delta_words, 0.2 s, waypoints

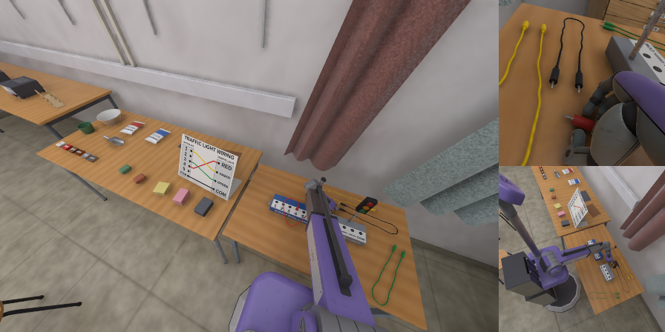R 486 929 494, 29 92 26, 67 0 -74, 7, tips 18 29 104, 18 67 105, 6 36 86, -9 31 78, -18 32 70. Base. Head 23 49. Camera 926, 0 75 66, 100 0 0

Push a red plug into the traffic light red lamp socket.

R down 1 tipaway 0 close 7t500505500i500495500m500500500r500500499l500501500 B500500500 E500500
